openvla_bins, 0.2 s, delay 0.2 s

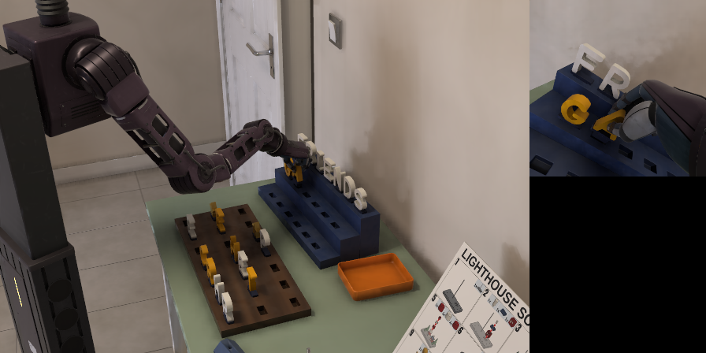R 90 -23 1963, 13 73 67, 92 -35 20, 5, tips 12 31 104, 19 48 105, 4 49 105, -9 36 47, -18 35 43. Base. Camera 1063, -4 -87 -48

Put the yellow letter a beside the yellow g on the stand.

128 130 129 128 128 128 0 128 128 128 128 128 128 128 128 128 128 128 128 128 128 128 128 128 128
